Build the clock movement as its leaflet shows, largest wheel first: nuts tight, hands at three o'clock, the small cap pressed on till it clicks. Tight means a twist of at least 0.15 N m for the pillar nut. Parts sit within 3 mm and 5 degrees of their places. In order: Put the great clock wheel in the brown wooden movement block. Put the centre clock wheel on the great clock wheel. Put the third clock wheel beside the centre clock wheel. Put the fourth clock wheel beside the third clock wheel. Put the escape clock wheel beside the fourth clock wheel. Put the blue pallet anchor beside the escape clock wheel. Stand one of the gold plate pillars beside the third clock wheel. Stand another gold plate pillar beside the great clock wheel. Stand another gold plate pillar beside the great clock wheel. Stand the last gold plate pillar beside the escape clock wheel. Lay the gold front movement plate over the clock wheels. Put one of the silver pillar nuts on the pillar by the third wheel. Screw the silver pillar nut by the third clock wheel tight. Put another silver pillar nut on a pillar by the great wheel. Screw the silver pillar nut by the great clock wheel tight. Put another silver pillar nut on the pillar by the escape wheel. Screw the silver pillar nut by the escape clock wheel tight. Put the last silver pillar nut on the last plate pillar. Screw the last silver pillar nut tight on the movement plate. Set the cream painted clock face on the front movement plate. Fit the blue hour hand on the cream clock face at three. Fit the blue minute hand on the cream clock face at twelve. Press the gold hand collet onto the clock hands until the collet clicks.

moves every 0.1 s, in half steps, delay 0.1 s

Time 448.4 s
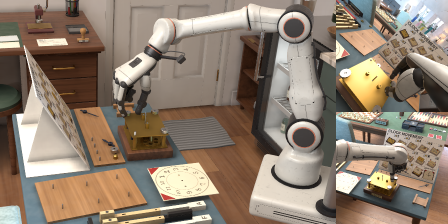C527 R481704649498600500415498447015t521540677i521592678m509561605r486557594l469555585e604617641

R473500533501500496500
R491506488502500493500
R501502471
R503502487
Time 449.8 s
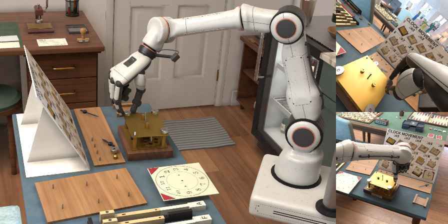C527 R478705652501600500415501447009t522545677i522589679m509561605r486557594l469555585e599619643

Rt501509497i502486496m500500496r500501496l501501497
Rt501515495i503481494r500500496l501501496
R502498500500508500500m500500495r500500496
R502498501500530500500m500500495r500500496l501501496
R502498501500548500500r499500496
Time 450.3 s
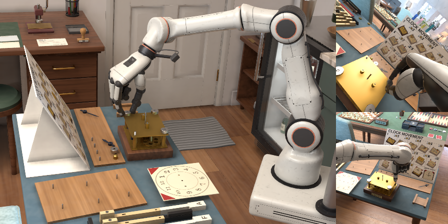C527 R478705652501600500414501449006t522547676i522587678m509562601r486557590l470556581e599619643

R502500501502554500500i502484495m500500496r499500496l501501497
R502500501502540501500t504515496m500500496r500501496l500501497
R502498501502518501500
Rt507515496m500500496r500501496l500501497
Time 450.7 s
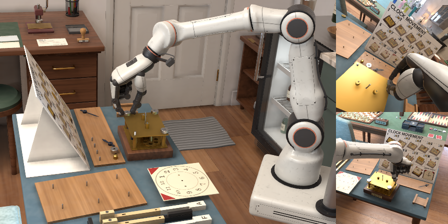C527 R478705652501600499402501480006t517547676i523586678m509562596r486557585l470558577e606617639

R502500501t508515496m500500496r499501497l500501497
hold
R502500501500512500500t509520494i502480493m500501497r500502498l500501498
R502502501500532500500t509521494i502479493m500502498
